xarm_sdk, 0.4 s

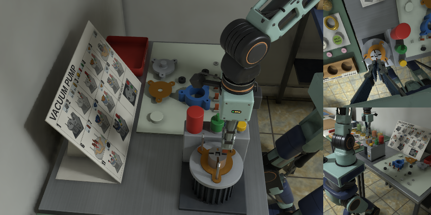R 420 148 218, 0 0 -100, -19 -98 0, 3. Base. Camera 602 641 873, -4 -68 -73, -100 9 -2
arm.set_servo_cartesian([420.2, 147.8, 217.9, -179.9, 0.1, -10.8])
arm.set_gripper_position(19)
base.move(0.0, 0.0, 0.0)

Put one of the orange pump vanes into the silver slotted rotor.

arm.set_servo_cartesian([420.4, 147.5, 216.1, -179.9, 0.0, -10.8])
arm.set_gripper_position(2)
base.move(0.1, 0.0, 0.0)
